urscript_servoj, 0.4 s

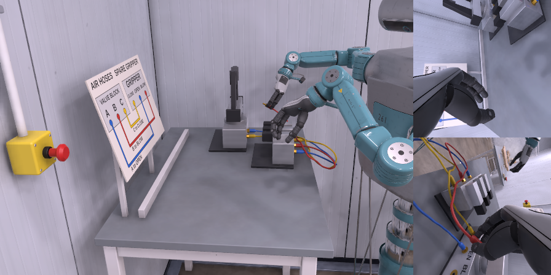R joints 101 126 -96 109 125 -58 -101, 289 -556 1039, 45 -23 -86, 47 88 2, 9, tips 16 34 124, 21 58 125, 4 59 125. L joints 72 8 -58 113 33 -94 -2, 482 -41 1103, 53 21 -82, -36 93 0, 26, tips 15 -26 125, 21 -68 125, 4 -67 125. Torso joints 336. Base. Camera 963 923 1520, -23 -90 -36, -96 26 -5
servoj([1.7554, 2.1935, -1.6720, 1.8946, 2.1782, -1.0159, -1.7564]) # right
rq_move(230) # right
set_thumb([0.016, 0.034, 0.124]) # right
set_index([0.021, 0.058, 0.125]) # right
set_middle([0.004, 0.059, 0.125]) # right
servoj([1.2486, 0.1378, -1.0187, 1.9667, 0.5844, -1.6367, -0.0378]) # left
rq_move(186) # left
set_thumb([0.015, -0.026, 0.125]) # left
set_index([0.021, -0.068, 0.125]) # left
set_middle([0.004, -0.067, 0.125]) # left
set_torso([0.336])
set_base([0.000, 0.000, 0.0000])

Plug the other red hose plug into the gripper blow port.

servoj([1.8656, 2.1497, -1.8075, 1.7679, 2.2277, -0.9976, -2.0236]) # right
rq_move(255) # right
set_thumb([0.016, 0.048, 0.119]) # right
set_index([0.021, 0.049, 0.122]) # right
set_middle([0.004, 0.055, 0.123]) # right
set_thumb([0.015, -0.027, 0.124]) # left
set_index([0.021, -0.067, 0.125]) # left
